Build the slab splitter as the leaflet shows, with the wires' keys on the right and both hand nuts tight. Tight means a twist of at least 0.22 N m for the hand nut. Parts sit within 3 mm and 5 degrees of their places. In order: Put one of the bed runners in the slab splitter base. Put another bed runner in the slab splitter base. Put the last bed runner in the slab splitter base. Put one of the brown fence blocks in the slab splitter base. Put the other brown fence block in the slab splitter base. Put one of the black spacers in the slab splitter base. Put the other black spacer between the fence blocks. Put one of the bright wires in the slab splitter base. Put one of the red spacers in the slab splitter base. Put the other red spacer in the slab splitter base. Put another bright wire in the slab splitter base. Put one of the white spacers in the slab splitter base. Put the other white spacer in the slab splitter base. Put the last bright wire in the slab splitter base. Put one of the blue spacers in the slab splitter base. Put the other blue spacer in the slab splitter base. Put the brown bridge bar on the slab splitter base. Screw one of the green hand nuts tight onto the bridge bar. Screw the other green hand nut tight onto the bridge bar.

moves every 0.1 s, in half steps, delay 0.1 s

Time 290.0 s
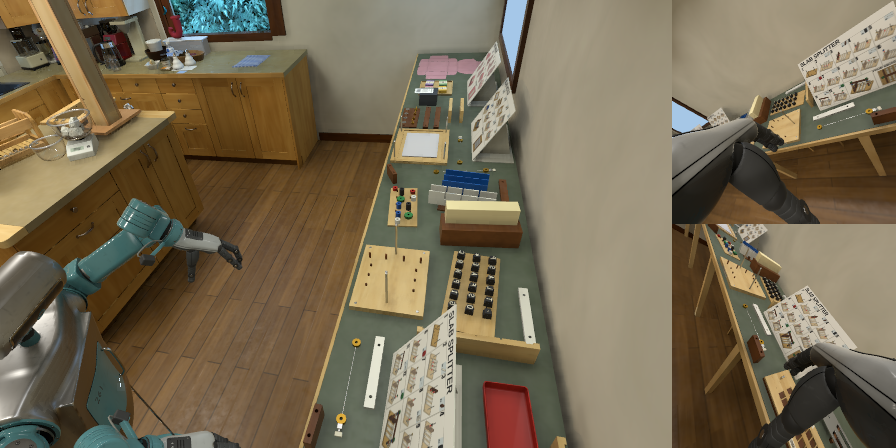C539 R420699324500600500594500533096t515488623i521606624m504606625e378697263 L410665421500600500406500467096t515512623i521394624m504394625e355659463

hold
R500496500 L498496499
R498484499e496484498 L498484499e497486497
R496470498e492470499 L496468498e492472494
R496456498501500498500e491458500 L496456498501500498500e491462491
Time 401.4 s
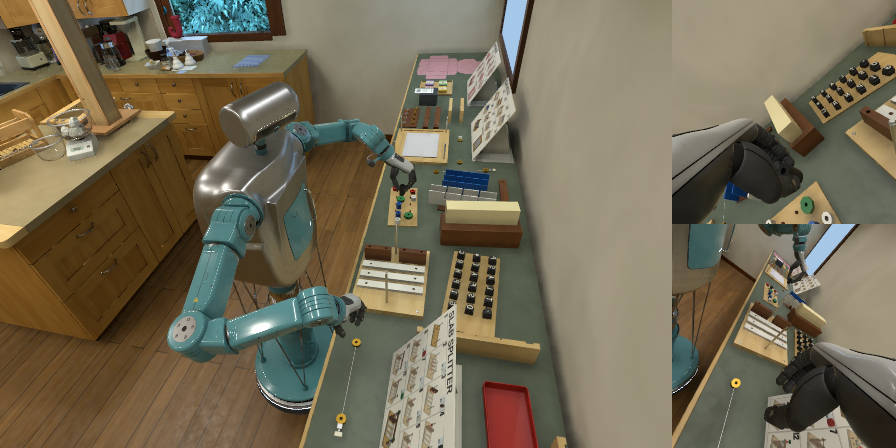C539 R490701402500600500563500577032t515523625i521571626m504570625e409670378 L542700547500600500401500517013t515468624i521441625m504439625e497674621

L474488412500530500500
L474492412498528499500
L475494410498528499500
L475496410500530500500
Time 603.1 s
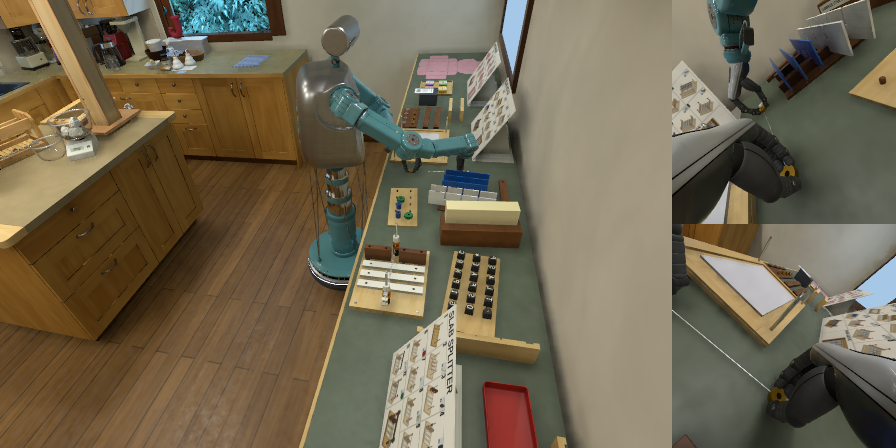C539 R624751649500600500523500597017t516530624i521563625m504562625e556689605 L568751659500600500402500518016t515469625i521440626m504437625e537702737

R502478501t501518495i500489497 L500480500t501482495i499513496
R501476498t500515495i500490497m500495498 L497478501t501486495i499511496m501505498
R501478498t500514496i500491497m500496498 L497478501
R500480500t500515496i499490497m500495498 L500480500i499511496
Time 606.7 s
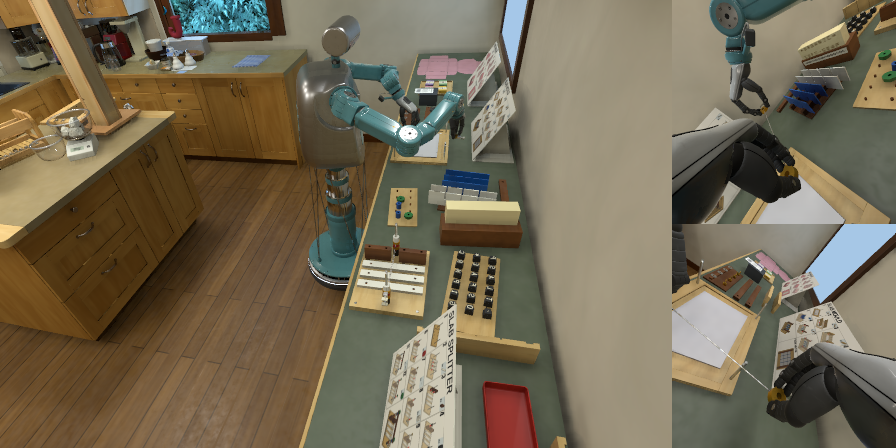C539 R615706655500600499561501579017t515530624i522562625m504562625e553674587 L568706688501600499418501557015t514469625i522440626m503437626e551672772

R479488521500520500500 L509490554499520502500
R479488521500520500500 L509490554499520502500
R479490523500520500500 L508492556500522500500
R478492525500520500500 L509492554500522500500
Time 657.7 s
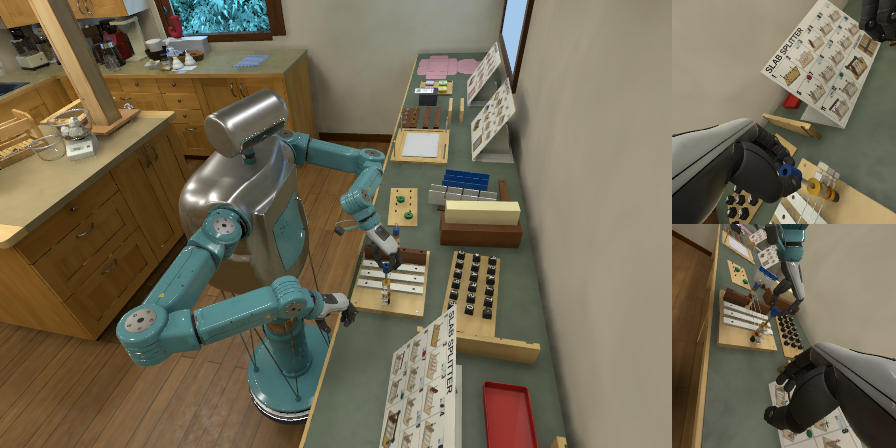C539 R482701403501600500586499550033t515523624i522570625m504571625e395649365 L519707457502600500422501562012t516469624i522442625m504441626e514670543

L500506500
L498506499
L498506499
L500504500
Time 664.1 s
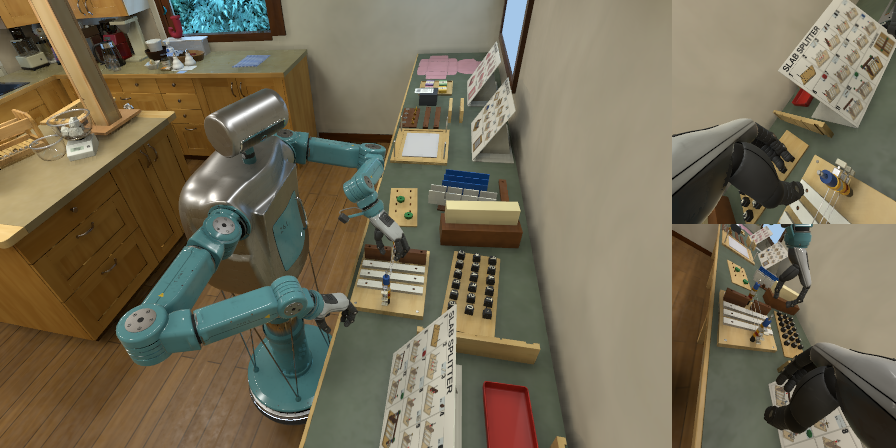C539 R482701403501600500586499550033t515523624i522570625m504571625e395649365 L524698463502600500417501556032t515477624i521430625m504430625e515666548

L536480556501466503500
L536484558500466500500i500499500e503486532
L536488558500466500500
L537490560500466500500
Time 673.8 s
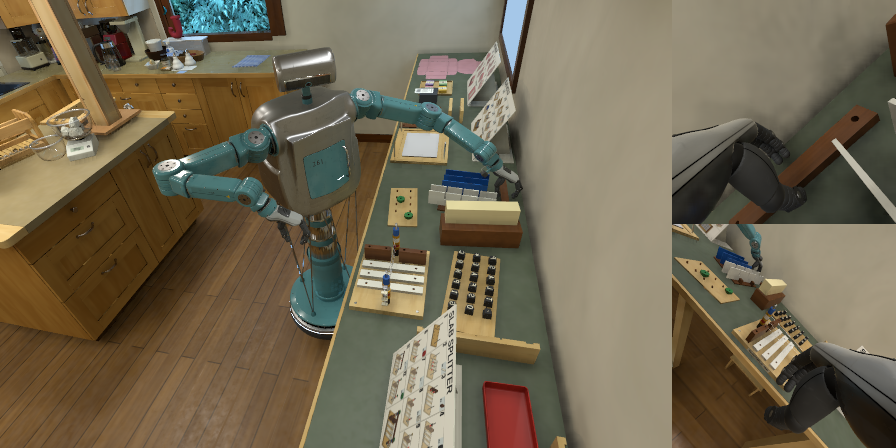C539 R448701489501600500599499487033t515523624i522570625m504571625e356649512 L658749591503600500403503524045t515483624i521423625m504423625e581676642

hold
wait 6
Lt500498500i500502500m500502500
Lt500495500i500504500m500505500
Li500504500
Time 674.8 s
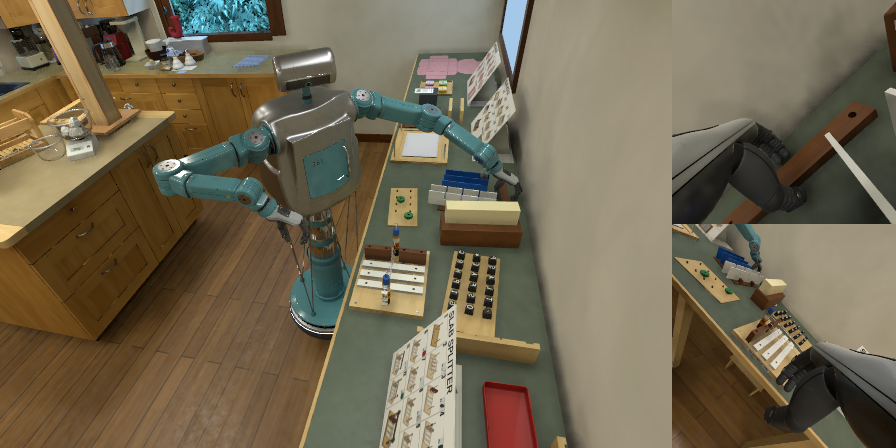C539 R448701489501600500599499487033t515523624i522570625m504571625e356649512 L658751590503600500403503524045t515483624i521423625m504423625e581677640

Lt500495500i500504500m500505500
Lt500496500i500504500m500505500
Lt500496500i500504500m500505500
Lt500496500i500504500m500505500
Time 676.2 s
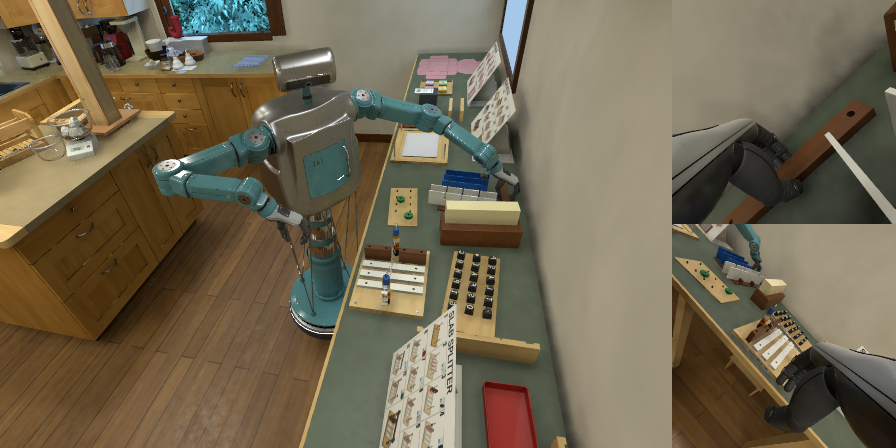C539 R448701489501600500599499487033t515523624i522570625m504571625e356649512 L658751590503600500403503524024t515474624i521435625m504434625e581677640

hold
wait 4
L500482500
L499462502
L499452502e506470520
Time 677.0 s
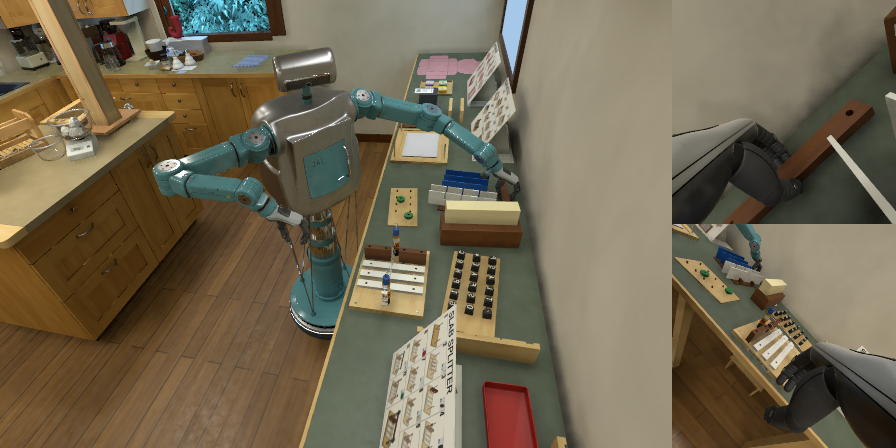C539 R448701489501600500599499487033t515523624i522570625m504571625e356649512 L658749590503600500403503524024t516474625i521435625m504434625e581677641

L497448501499500502500
L497434501
L497420501
L491412500
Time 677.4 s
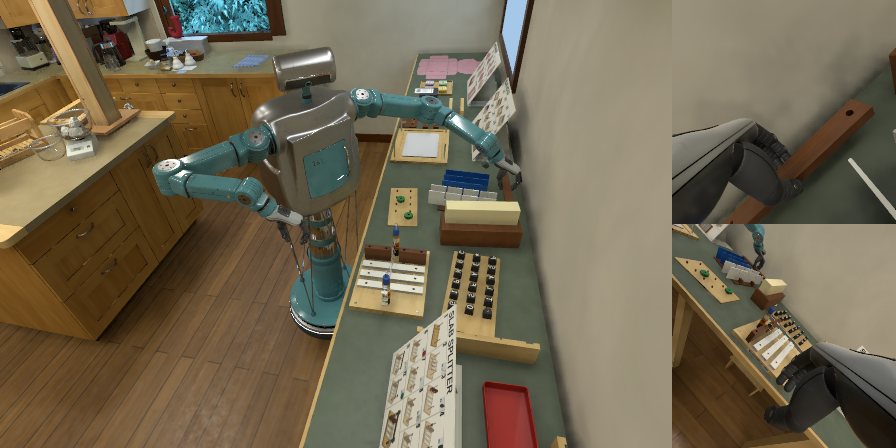C539 R448701489501600500599499487033t515523624i522570625m504571625e356649512 L658736591503600500403503524024t516474625i521435625m504435625e582670646

L483412499
L472416499
L464418497
L452426499
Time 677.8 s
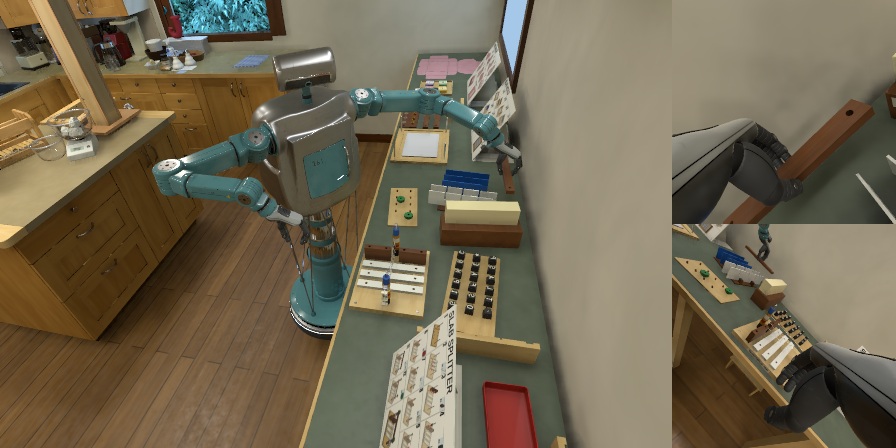C539 R448701489501600500599499487033t515523624i522570625m504571625e356649512 L653718591503600499403503524024t516474625i521435625m504435625e582664653

L441434495
L432446490
L428454485
L421462480500506500500
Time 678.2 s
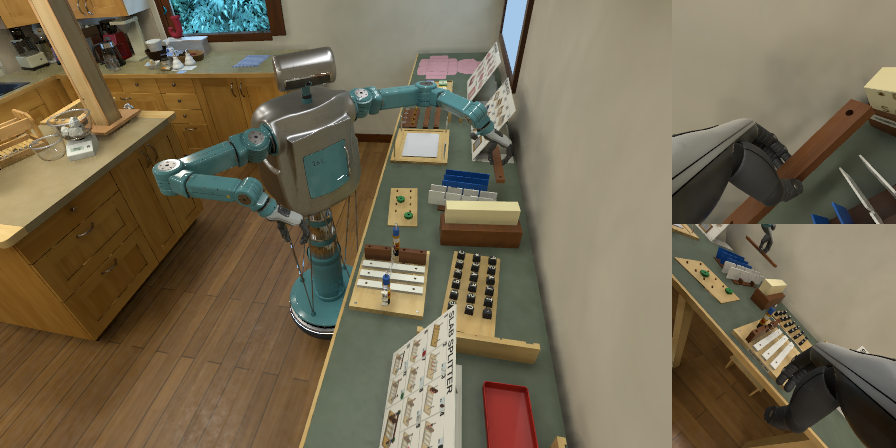C539 R448701489501600500599499487033t515523624i522570625m504571625e356649512 L640705589503600499403503524024t516474625i521435625m504435625e580659660

L418468477500510500500
L417476476501514503500
L417482474501514503500
L416488471499516502500
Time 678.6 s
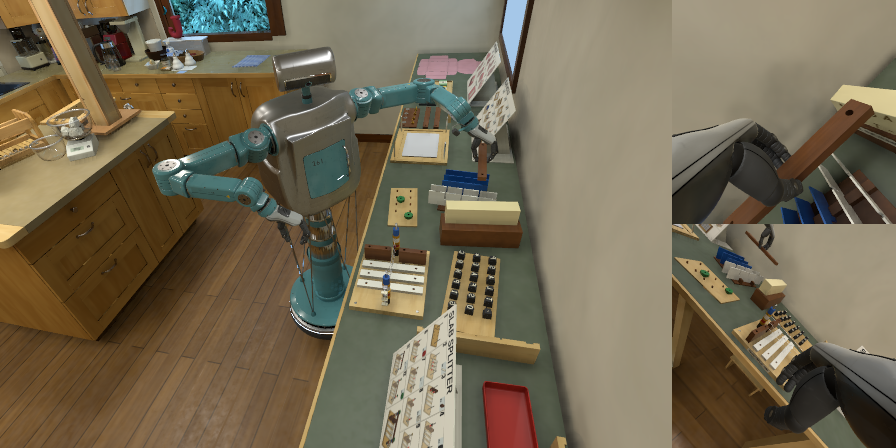C539 R448701489501600500599499487033t515523624i522570625m504571625e356649512 L623698585503600499405503531024t516474625i521435625m504435625e579657664

L417490470499516502500
L418494468501516503500
L419496466501516503500e508498482
L420494464499514502500
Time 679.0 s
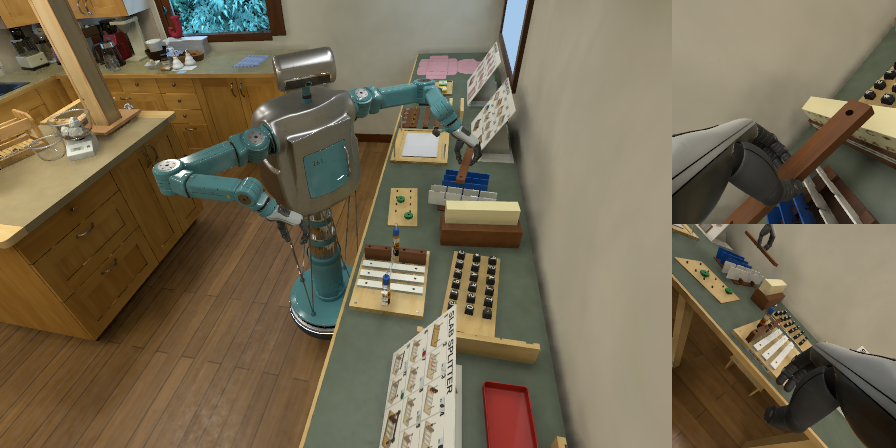C539 R448701489500600500599499487033t515523624i522570625m504571625e356649512 L605697578503600499409503542024t516474625i521435625m504435625e579657663

L420492462500514500500t502472490m501512495
L419498460500516500500
L419502455499516502500
L420504453499514502500
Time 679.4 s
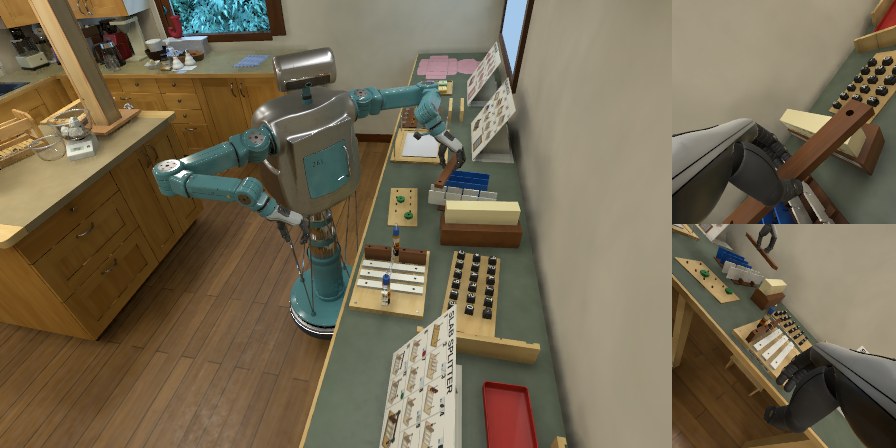C539 R448701489500600500599499487033t515523624i522570625m504571625e356649512 L588696570503600498415503552024t516474625i521435625m504435625e582657656

L422504454502514501500
L425506453502516501500e509510432
L428504450499516502500e506508428
L430504451499516502500e502510426
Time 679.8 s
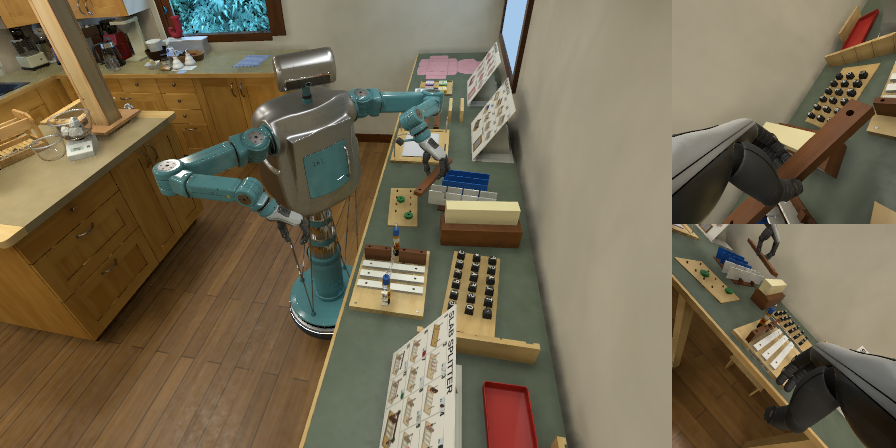C539 R448701489501600500599499487033t515523624i522570625m504571625e356649512 L572697560502600499421503561024t516474625i521435625m504435625e584661643

L429504449500516500500e498514420
L430504445500514500500e493512418
L430506445500514500500e487512416
L433506444500516500500e484508418
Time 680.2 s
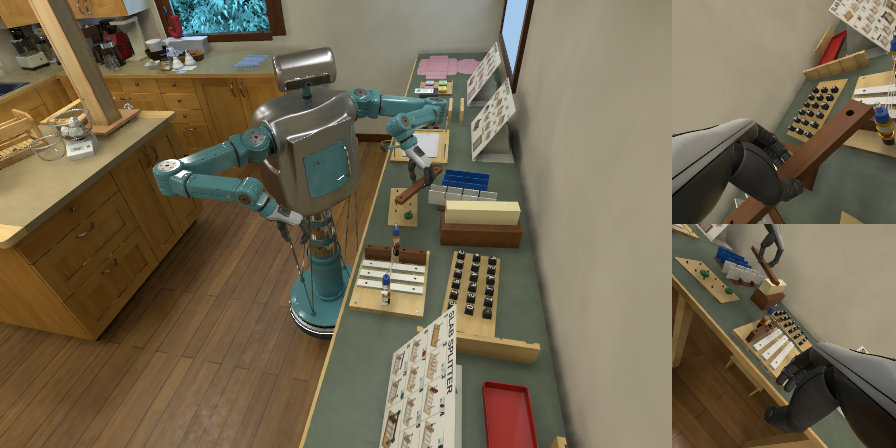C539 R448701489500600500599499487033t515523624i522570625m504571625e356649512 L557698549502600498428503569024t516474625i521435625m504435625e584663626

L435502440499516502500e479506420
L436502437499516502500e473506422
L442504439498514499500e473504429
L464504462498508499500
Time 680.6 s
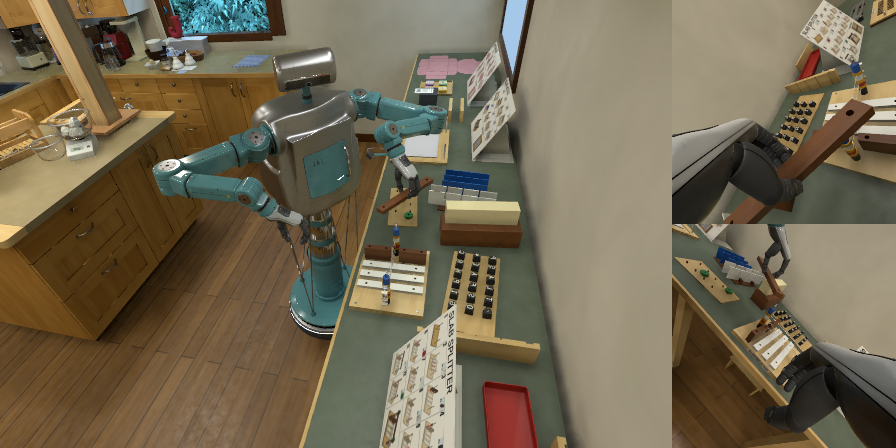C539 R448701489500600500599500487033t515523624i522570625m504571625e356649512 L543699536501600498436502577024t516473624i521435625m504435625e579665608

hold
L500498500
hold
hold
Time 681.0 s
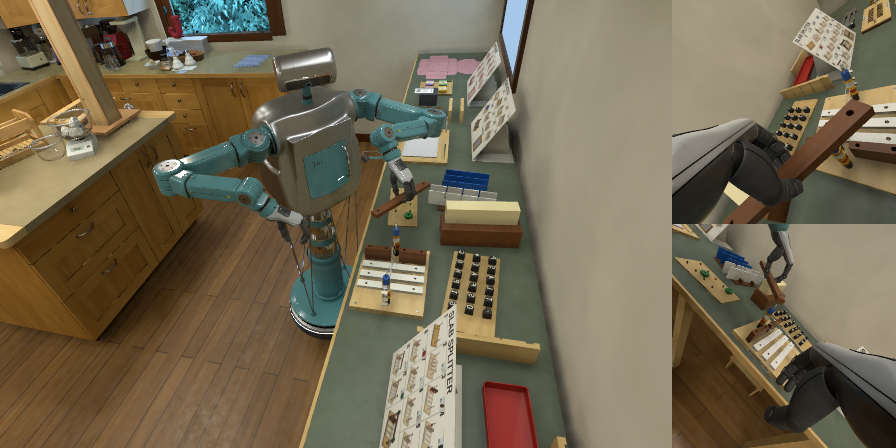C539 R448701489501600500599499487033t515523624i522570625m504571625e356649512 L540699533502600498438503578024t516473624i521435625m504435625e577665603

hold
hold
hold
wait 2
L500500500 B501496503
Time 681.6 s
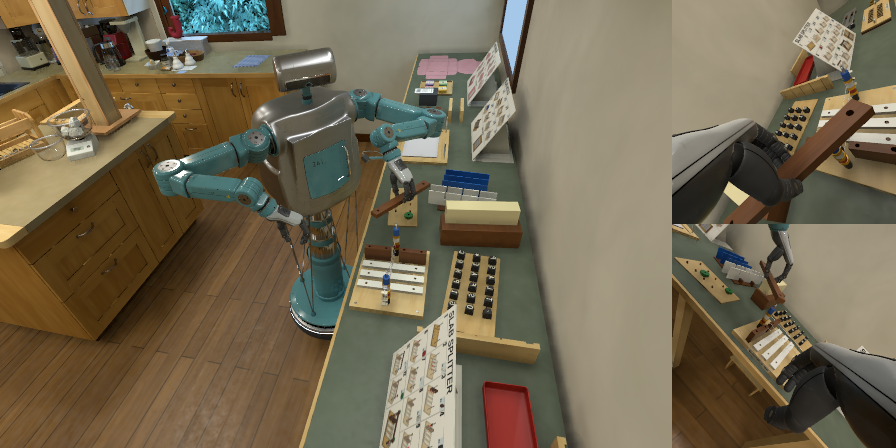C539 R448701489501600500599499487033t515523624i522570625m504571625e356649512 L540699532501600497438503578024t516473624i521435625m504435625e577665603

B503489508
B505481515
B507473521
B509466526
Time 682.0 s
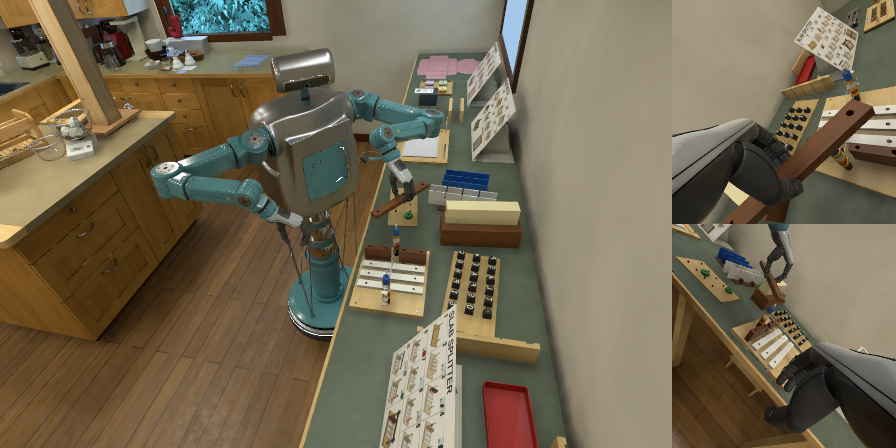C539 R449701485500600500599500489033t515523624i522570625m504571625e356649506 L539699531501600497436503577024t516473624i521435625m504435625e574665602

B511459532
B513453537
B514447541
B516443544
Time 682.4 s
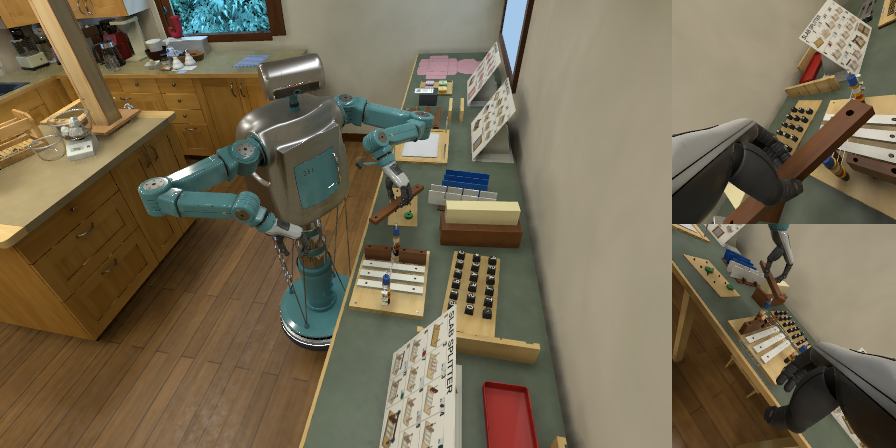C539 R450701470500600500600500499033t515523624i522570625m504571625e355650482 L535699525502600497429503570024t516473624i521435625m504435625e563665599

B517440547
B518437549
B519435551
B520434552
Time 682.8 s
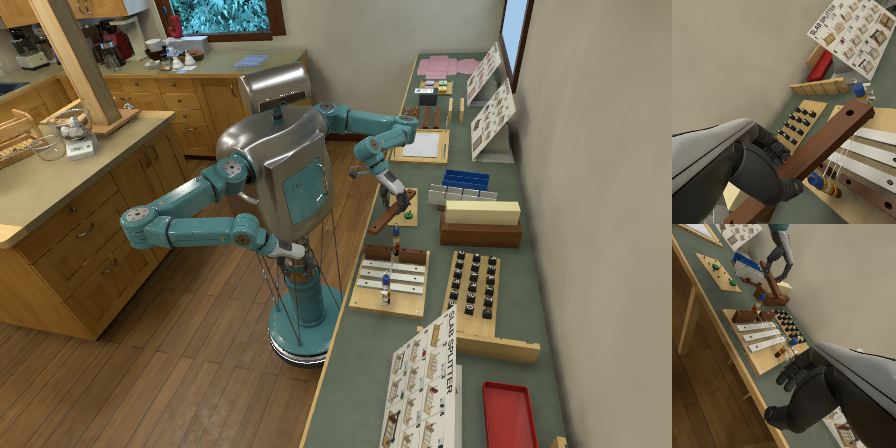C539 R454701448500600500599500514033t515523624i522570625m504571625e358650446 L531699514502600498420503559024t516473624i521435625m504435625e548665592

B519435552
B518436550
B518438549
B517441547
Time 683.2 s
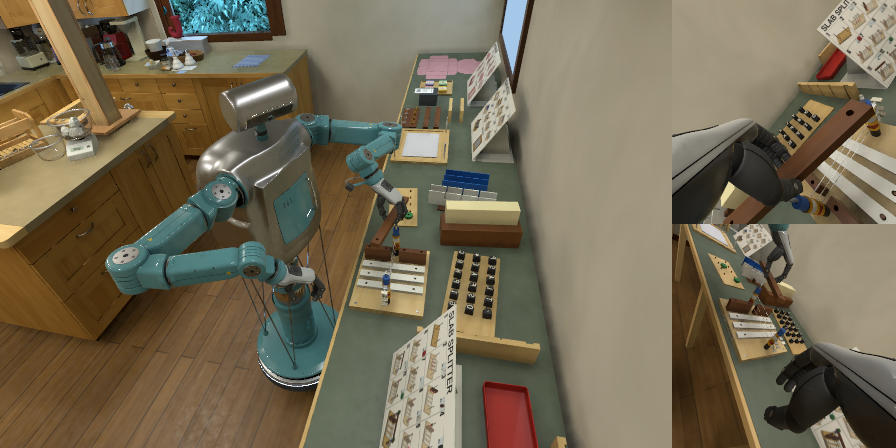C539 R462701424500600500596500529033t515523624i522570625m504571625e368650408 L527699502502600498411503546023t516473624i521435625m504435625e532665582

B516444543
B514449539
B512455535
B510462530
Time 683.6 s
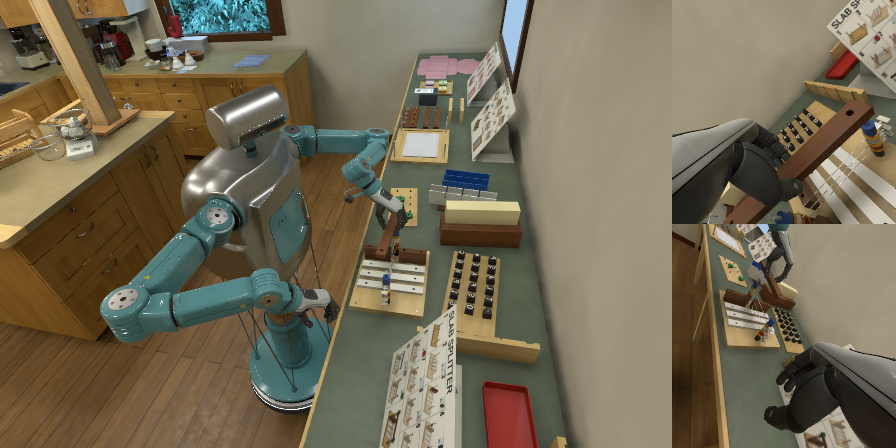C539 R472701405500600500591499542033t515523624i522570625m504571625e382650376 L526699491503600499406503533023t516473624i521435625m504435625e520665571

B509468525
B507476520
B504483513
B502491506
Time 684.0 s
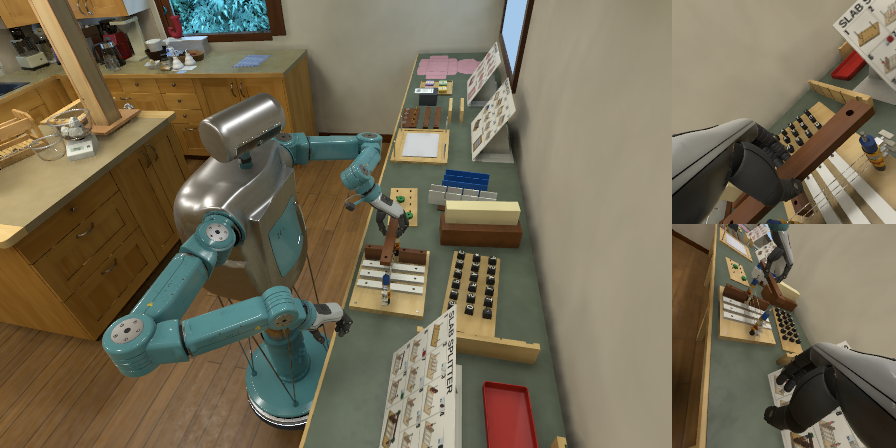C539 R479701395500600500587499549033t515523624i522570625m504571625e392650359 L526699485503600499403503525023t516473624i521435625m504435625e514665564

hold
hold
hold
hold
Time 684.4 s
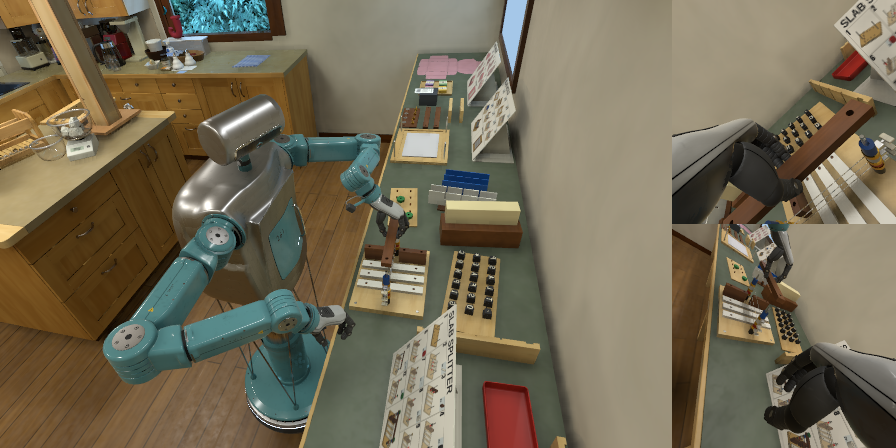C539 R480701394501600500587499550033t515523624i522570625m504571625e393649356 L526699485503600499403503524023t516473624i521435625m504435625e513665563

hold
hold
hold
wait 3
L500512500
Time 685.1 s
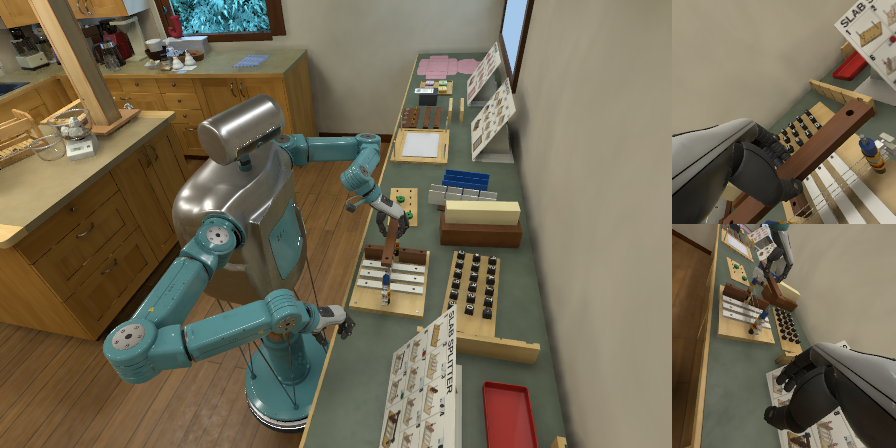C539 R480701394501600500587499550033t515523624i522570625m504571625e393649356 L526699485503600499403503524023t516473624i521435625m504435625e513665563

L499522502
L499528502501502498500
L497528501
L498526499503502499500
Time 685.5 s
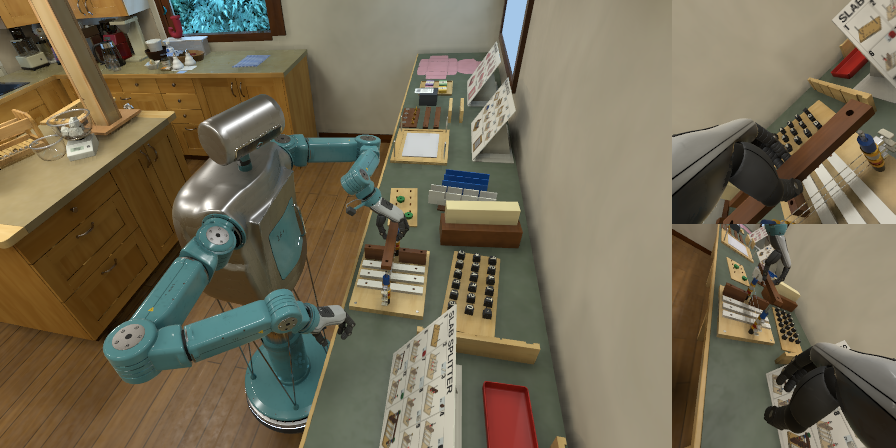C539 R480701394501600500587499550033t515523624i522570625m504571625e393649356 L526703485503600499403503525023t516473624i521435625m504435625e512667563

L500524500
L500516500
hold
hold
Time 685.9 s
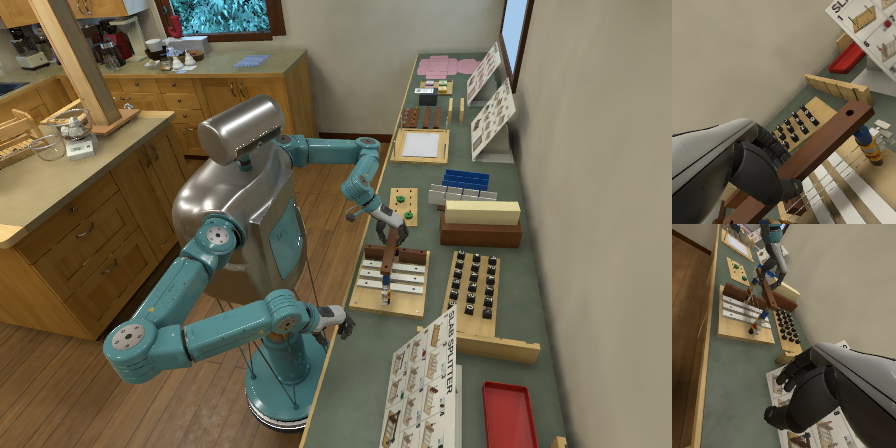C539 R480701394501600500587499550033t515523624i522570625m504571625e393649356 L526708485504600500403503526023t516473624i521435625m504435625e512670563

hold
Lt503473491i499516495m500513494
hold
hold
hold
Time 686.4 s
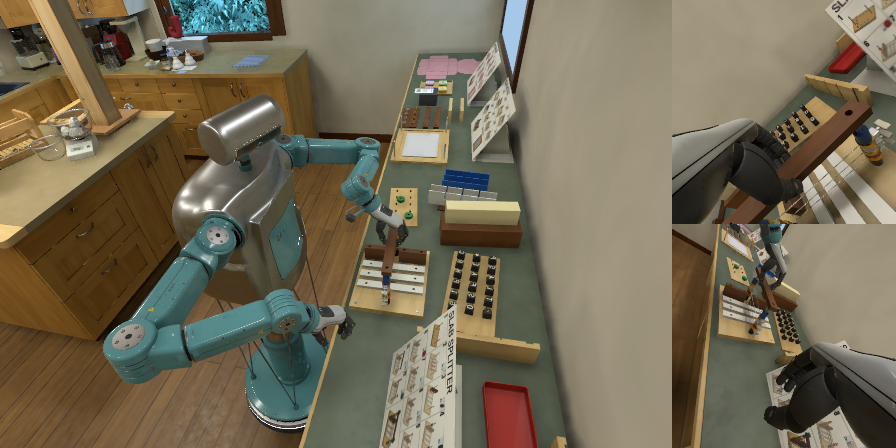C539 R480701394501600500587499550033t515523624i522570625m504571625e393649356 L526708485504600500403503526023t516474625i520435625m504435625e512670563

hold
L500502500
L500504500
L502504501500502500500
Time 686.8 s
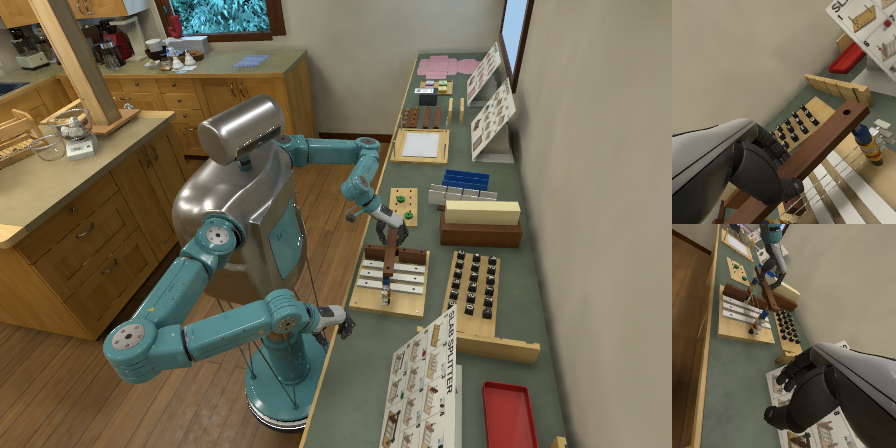C539 R480701394501600500587499550033t515523624i522570625m504571625e393649356 L526708485504600500403503526023t517474625i520435625m504436625e512670563

L502504501t500473490m501511495
hold
hold
hold
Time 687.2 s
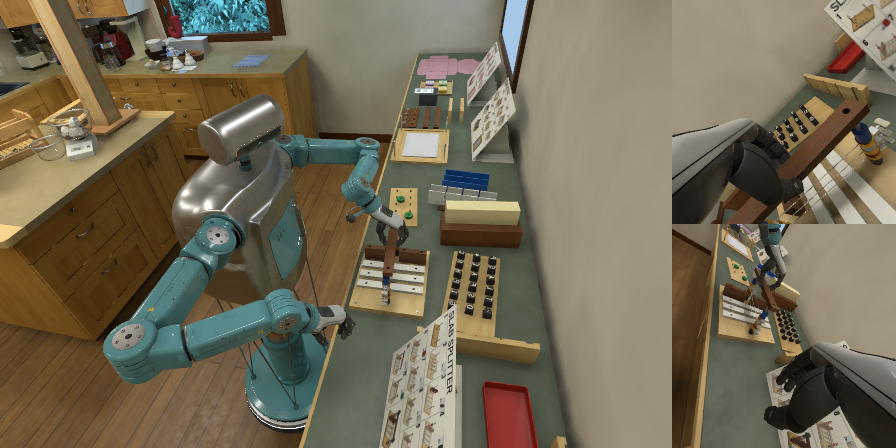C539 R480701394501600500587499550033t515523624i522570625m504571625e393649356 L526709485504600500404503527023t517474624i520435625m504435625e511670564

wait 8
Lt499473491
hold
hold
hold
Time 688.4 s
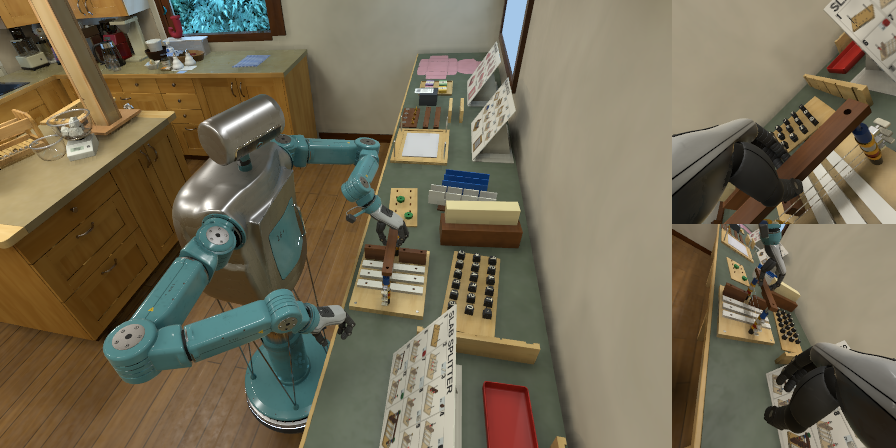C539 R480701394501600500587499550033t515523624i522570625m504571625e393649356 L526709485504600500404503527023t516474624i520435625m504435625e511670564

hold
L500500500
hold
L500502500
L500504500498500499500
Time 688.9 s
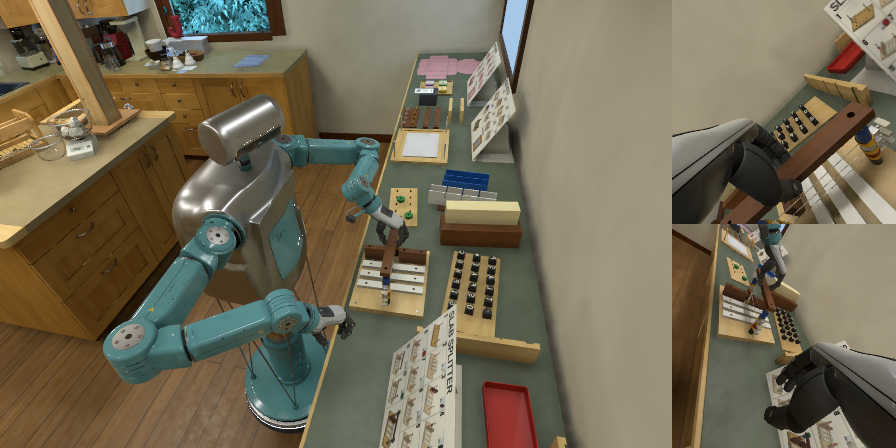C539 R480701394501600500587499550033t515523624i522570625m504571625e393649356 L526709485504600500404503527023t515474624i520435625m504435625e511670564

L500504500497500501500
L500504500497500501500
L500504500497500501500
L500504500497500501500
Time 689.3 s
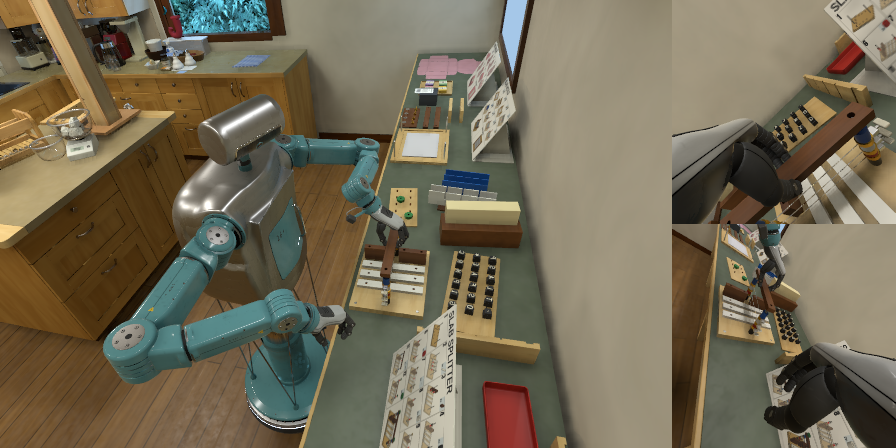C539 R480701394501600500587499550033t515523624i522570625m504571625e393649356 L526710485503600499404504527023t515474624i520435625m504435625e511671565

L502502501497500501500
hold
L499500502
hold
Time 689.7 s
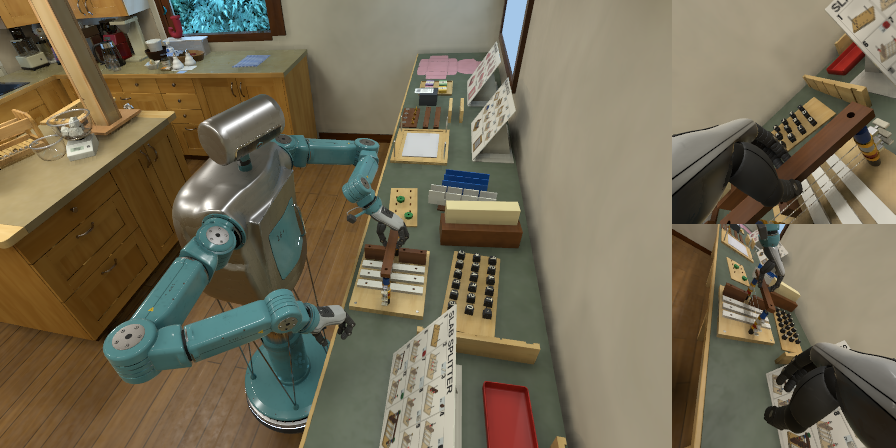C539 R480701394501600500587499550033t515523624i522570625m504571625e393649356 L526710485503600497404503527023t515474624i520435625m504435625e511671566

L500500500
Lt502472491i500516495
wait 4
L500502500
L500506500
L500508500
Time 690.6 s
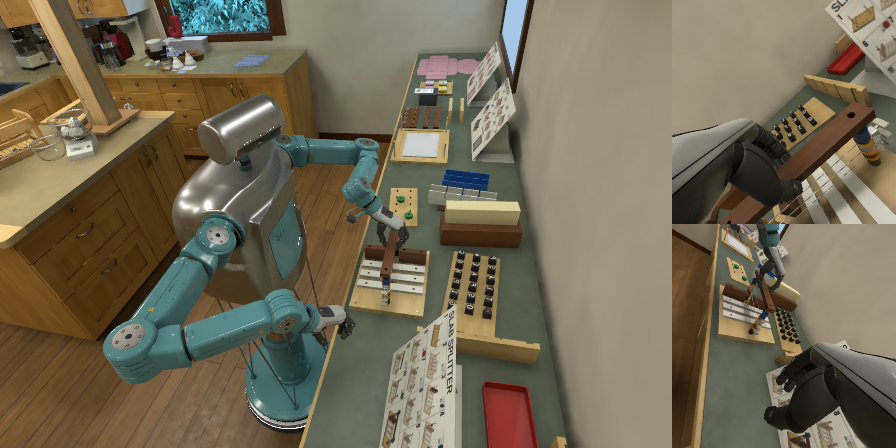C539 R480701394501600500587499550033t515523624i522570625m504571625e393649356 L526711485503600497404503527024t515474625i521435625m504435625e511672566

L500508500
L500506500
L499506502499498502500
hold
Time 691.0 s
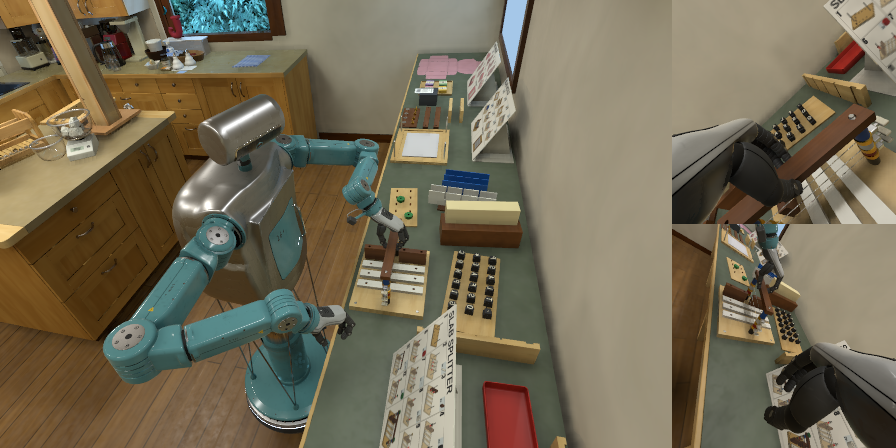C539 R480701394501600500587499550033t515523624i522570625m504571625e393649356 L526712485503600497404503526024t515474625i521435625m504435624e510672566

L500500500500500500500
hold
hold
hold
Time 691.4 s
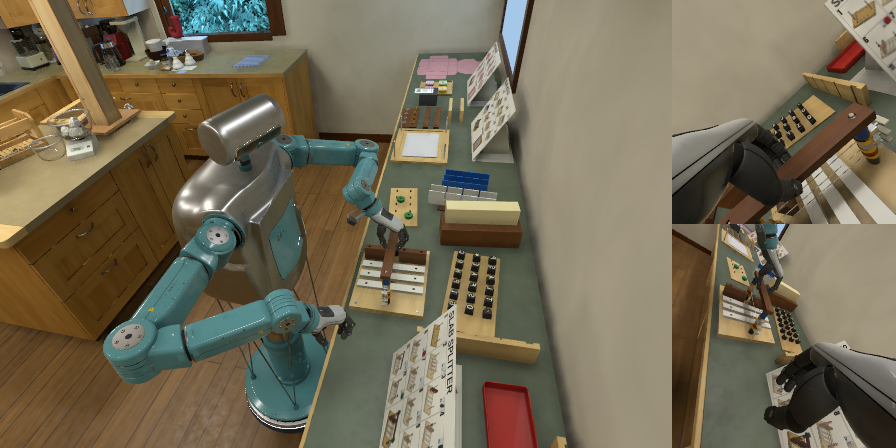C539 R480701394501600500587499550033t515523624i522570625m504571625e393649356 L526713485502600497403503526024t515474625i521435625m504435625e510673566

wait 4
L500504500
L500510500
L500512500499500502500t503472490m500511496
L500510500
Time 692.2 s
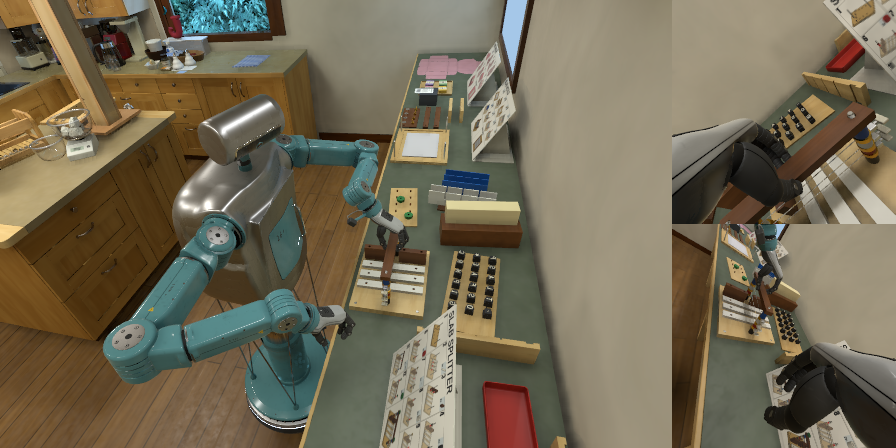C539 R480701394501600500587499550033t515523624i522570625m504571625e393649356 L526714485502600497403503526024t515474625i521435625m504435625e510673566

L500508500
L502508501
L500508500500498500500
L499506502
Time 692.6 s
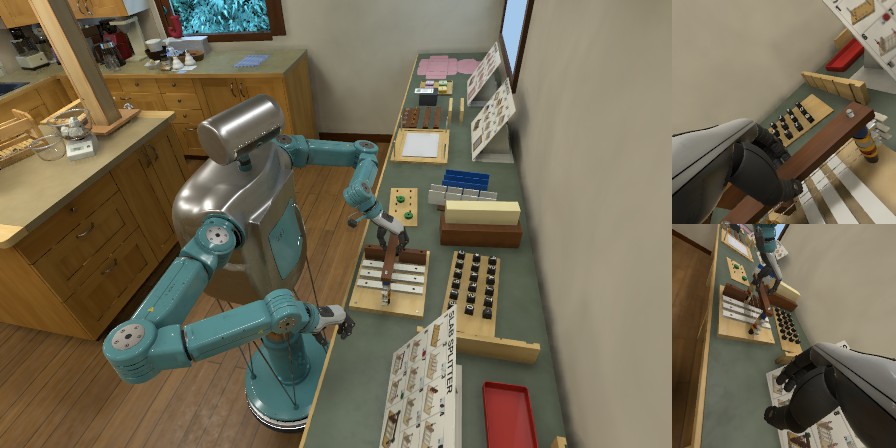C539 R480701394501600500587499550033t515523624i522570625m504571625e393649356 L526715485502600497403503526023t515474624i521435625m504435625e510674566

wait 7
Lt502478494i500513496m501509497
Lt501491498i500505499m500504499
Lt500501500i500499500m500499500
L500508500t500501500
Lt500501500i500498500m500498500
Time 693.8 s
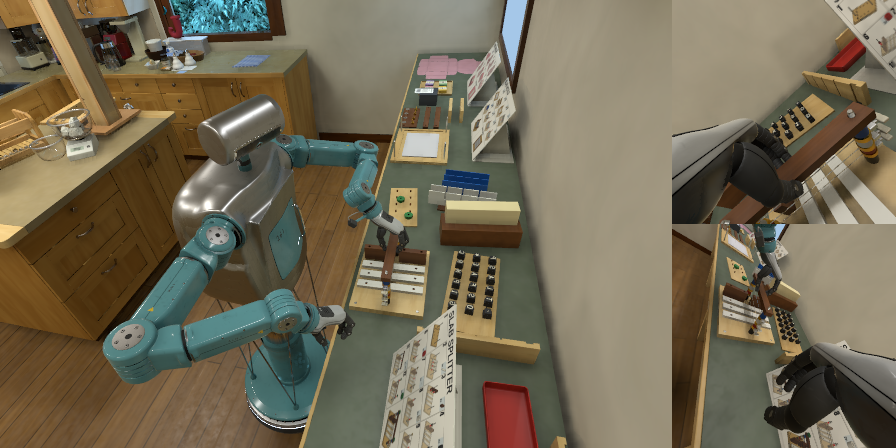C539 R480701394501600500587499550033t515523624i522570625m504571625e393649356 L526715485502600496403503525027t515476625i521434625m504434625e510674566

Lt500501500i500498500m500498500
Lt500504500i500495500m500495500
Lt500510499i500490500m500490500
Lt500508500i500490500m500490500
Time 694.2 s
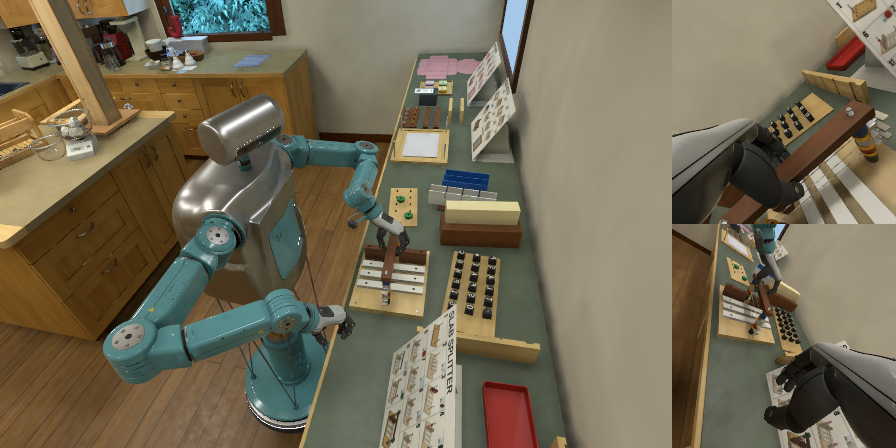C539 R480701394501600500587499550033t515523624i522570625m504571625e393649356 L526716485502600497403503525033t515479625i521430625m504430625e510675566

hold
Lt500501500
hold
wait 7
L499468502e506478501
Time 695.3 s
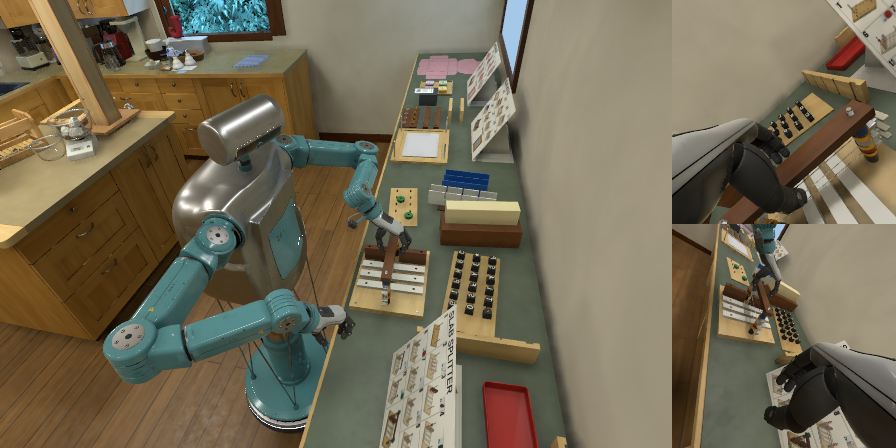C539 R480701394501600500587499550033t515523624i522570625m504571625e393649356 L526716485502600497403503525048t515485624i521421625m504422625e510675566

L501444503e511464500
L502454501
hold
hold
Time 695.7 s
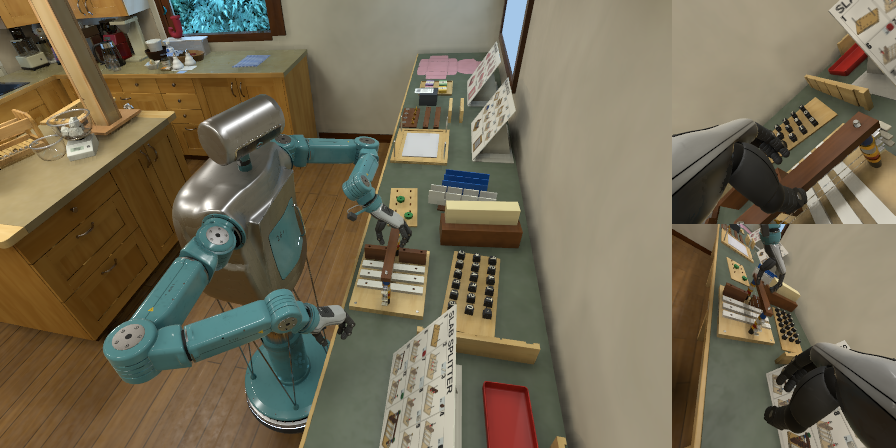C539 R480701394501600500587499550033t515523624i522570625m504571625e393650356 L526708485502600497403503525048t515485624i521421625m504421625e511670566

hold
hold
L507478529500498500500
L516458562500494500500
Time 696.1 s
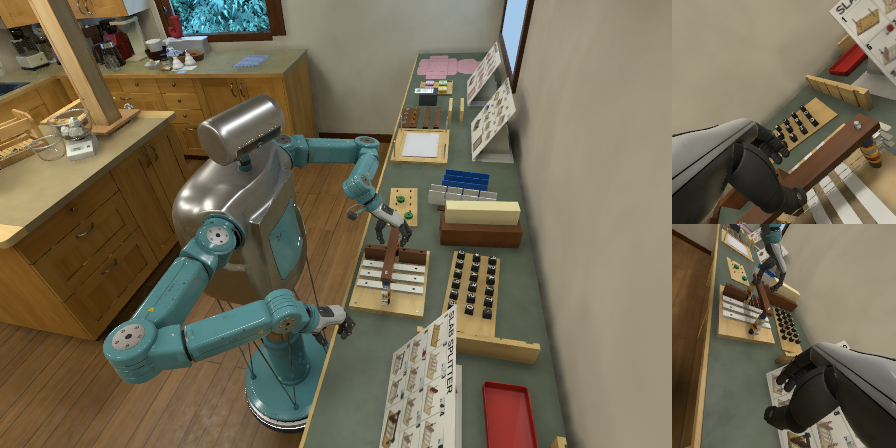C539 R480701394501600500587499550033t515523624i522570625m504571625e393650356 L527708486502600497403502525048t515485624i521421625m504421625e511670566

L522458582500490500500
L524474588501488503500
L528484589501488503500
L527490591502486501500e459480576
